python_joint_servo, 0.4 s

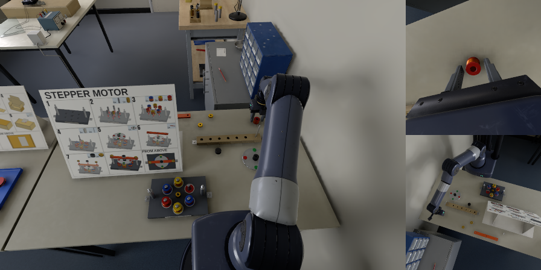R joints 17 73 45 0 63 -17, 655 -181 25, -1 0 -100, 1 -100 0, 47. Torso joints 590. Base. Head -3 53. Camera 16 148 758, 60 -4 -80, -6 -100 0
arm.servo_j([0.294, 1.270, 0.784, -0.004, 1.094, -0.298])
arm.gripper.move(0.047)
torso.move(0.590)
base.move(0.000, 0.000, 0.000)
head.move(-0.061, 0.924)

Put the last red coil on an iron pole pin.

arm.servo_j([0.294, 1.269, 0.784, -0.004, 1.096, -0.298])
arm.gripper.move(0.024)
head.move(-0.059, 0.924)
